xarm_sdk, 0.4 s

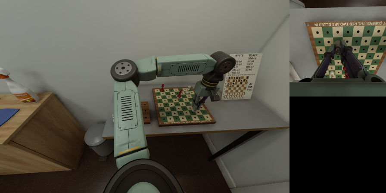R 587 -300 84, 0 0 -100, 0 100 0, 14. Base. Camera 239 -2 488, 73 -2 -68, -3 -100 0
arm.set_servo_cartesian([586.7, -300.3, 83.9, -180.0, -0.2, -179.8])
arm.set_gripper_position(101)
base.move(0.0, 0.0, 0.0)

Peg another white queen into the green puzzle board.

arm.set_servo_cartesian([586.6, -300.4, 80.2, -179.9, -0.2, -179.8])
arm.set_gripper_position(65)
